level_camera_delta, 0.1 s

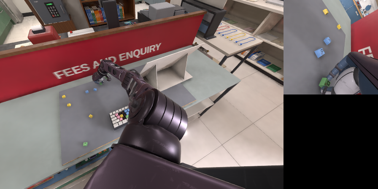R -318 597 535, -6 97 25, -97 1 -25, 5, tips 13 25 104, 13 49 105, 6 37 61, -9 34 54, -18 33 49. Base. Head -72 54. Camera 624, 0 81 58, 100 0 0

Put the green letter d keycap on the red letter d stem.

R501494498500500500495t501510497i501491498m500500497r500500498l501500498 B500500500
